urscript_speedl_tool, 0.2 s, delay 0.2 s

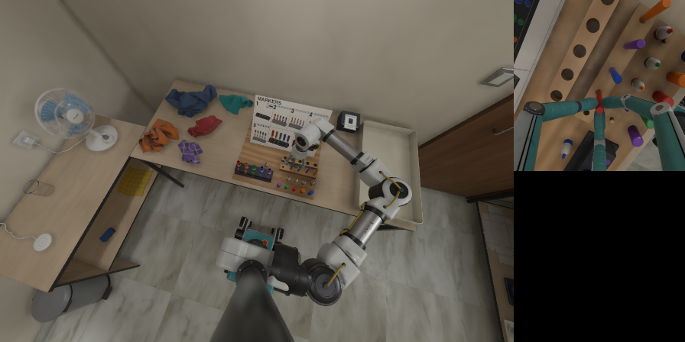R 202 894 384, 0 100 0, -26 0 -97, 6, tips 0 -9 199, 8 5 199, -8 5 199. Base. Camera 999, 0 93 36, 100 0 0

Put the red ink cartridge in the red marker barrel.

speedl(in_tool([-0.005, -0.003, -0.174, 0.00, 0.00, 0.00]), a=5)
rq_move(252)
set_thumb([0.000, -0.006, 0.003])
set_index([0.009, 0.006, 0.009])
set_middle([-0.008, 0.002, 0.004])
set_base([0.000, 0.000, 0.00])
